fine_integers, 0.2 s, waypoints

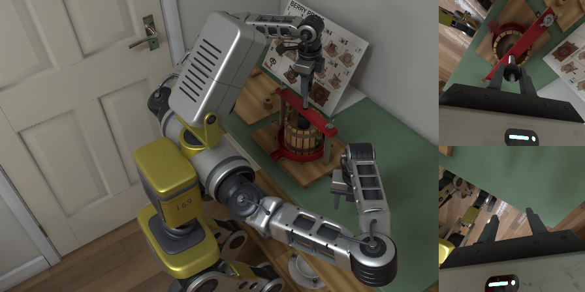R 331 -271 151, 0 0 -100, 69 -73 0, 58. L 462 83 275, -1 0 -100, 87 50 -1, 31. Base. Camera -283 -771 1198, 31 62 -72, 85 -52 -9
33069,-27104,15086,-29148,-11626,-11,5837,46156,8262,27467,-15721,-27118,57,3098,0,0,0

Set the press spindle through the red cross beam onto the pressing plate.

33026,-27118,15095,-29149,-11626,-14,5837,46225,8333,26767,-15727,-27128,44,2100,-1,4,3
